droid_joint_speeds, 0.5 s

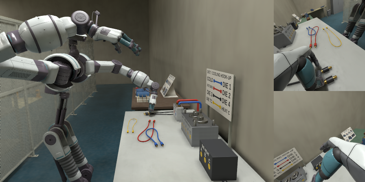R joints 81 115 -34 134 -89 58 -81, 461 -448 623, 56 50 -66, 67 -75 0, 119, tips 21 -14 152, 30 130 154, 6 130 155. L joints 100 61 -117 75 132 -67 -86, 613 473 38, -21 10 -97, -6 99 11, 6, tips 25 -39 131, 26 -77 134, 9 -54 92. Torso joints 539. Base. Camera 503 -1480 619, 0 98 -19, 100 0 -3

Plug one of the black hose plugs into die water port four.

[0.00, 0.00, 0.00, 0.00, 0.00, 0.00, 0.00, 0.00, 0.000, 0.000, 0.000, 0.000, 0.000, 0.000, 0.000, 0.000, 0.000, -0.02, -0.01, 0.00, -0.01, 0.00, 0.00, -0.01, 0.92, -0.002, 0.006, 0.004, -0.002, -0.006, 0.004, 0.000, 0.000, 0.000, 0.000, 0.000, 0.000, 0.000]
